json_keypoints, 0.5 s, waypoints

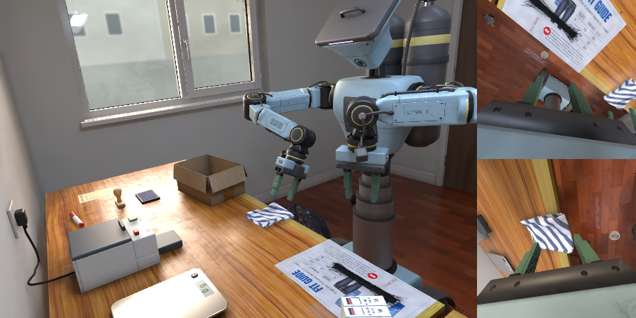R 435 -40 60, 46 0 -89, -89 0 -46, 66. L 428 272 161, -1 0 -100, 41 -91 -1, 50. Camera 1046 757 510, -47 -83 -30, -85 52 -9
{"right": {"points": [379.7, -39.4, 166.3, 473.0, -39.7, 79.5, 396.9, -39.8, 40.1]}, "left": {"points": [430.0, 271.6, 281.5, 442.8, 239.8, 161.2, 413.6, 304.0, 161.8]}}

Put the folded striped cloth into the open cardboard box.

{"right": {"points": [317.4, -39.3, 114.7, 439.3, -39.1, 72.5, 377.7, -39.1, 0.6]}, "left": {"points": [429.9, 271.7, 281.4, 442.7, 239.9, 161.1, 413.5, 304.1, 161.7]}}
